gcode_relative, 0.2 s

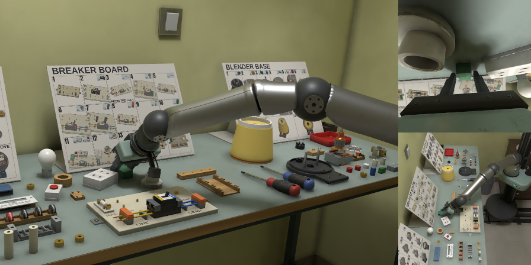R 862 -166 22, 48 -52 -71, 73 68 0, 41. Camera 601 1122 500, 5 -96 -27, -99 -7 9

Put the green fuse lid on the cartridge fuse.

G91 G1 X0.0 Y0.0 Z0.0 A0.0 B0.0 C0.0 S35.3
